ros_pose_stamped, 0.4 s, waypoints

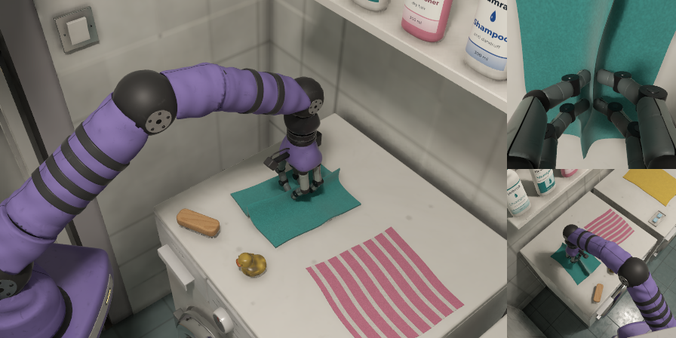R 527 380 41, 0 0 -100, -73 68 0, 4, tips 18 -7 147, 18 13 146, -18 9 147, -18 -10 147. Camera 570 -466 941, -12 70 -71, 99 15 -2
pose: {position: {x: 0.5271, y: 0.3803, z: 0.0408}, orientation: {x: -0.399, y: 0.917, z: 0.001, w: 0.001}}
gripper: {position: 0.0037}
thumb: {thumb_x: 0.0182, thumb_y: -0.0072, thumb_z: 0.1473}
index: {index_x: 0.0184, index_y: 0.0125, index_z: 0.1465}
middle: {middle_x: -0.0184, middle_y: 0.0087, middle_z: 0.1474}
ring: {ring_x: -0.0184, ring_y: -0.0101, ring_z: 0.1472}

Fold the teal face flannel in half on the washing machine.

pose: {position: {x: 0.5153, y: 0.3917, z: 0.1026}, orientation: {x: -0.399, y: 0.917, z: 0.001, w: 0.000}}
gripper: {position: 0.0000}
thumb: {thumb_x: 0.0183, thumb_y: 0.0043, thumb_z: 0.1423}
index: {index_x: 0.0184, index_y: -0.0019, index_z: 0.1410}
middle: {middle_x: -0.0184, middle_y: -0.0076, middle_z: 0.1403}
ring: {ring_x: -0.0184, ring_y: 0.0057, ring_z: 0.1401}
